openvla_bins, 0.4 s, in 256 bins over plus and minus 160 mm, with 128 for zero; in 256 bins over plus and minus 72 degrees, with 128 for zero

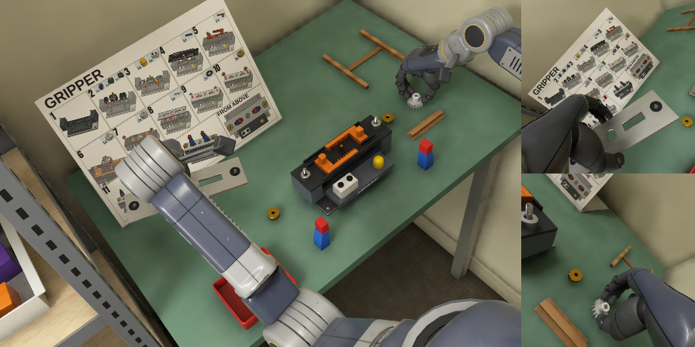R 335 -168 1212, 16 59 79, -78 -42 47, 22, tips 15 29 123, 23 67 125, 6 65 125, -10 40 65, -21 39 59. L -130 22 960, 15 57 81, 30 75 -59, 56, tips 15 -10 125, 23 -81 126, 7 -81 125, -10 -43 56, -22 -41 51. Base. Camera 940, -16 -59 -79

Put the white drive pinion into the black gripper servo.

129 128 129 128 128 128 32 128 130 129 128 124 128 128 123 129 128 128 130 128 128 129 128 128 128 128 128 128 108 128 128 128 128 128 128 128 128 128 128 128 128 128 128 128 128 128 128
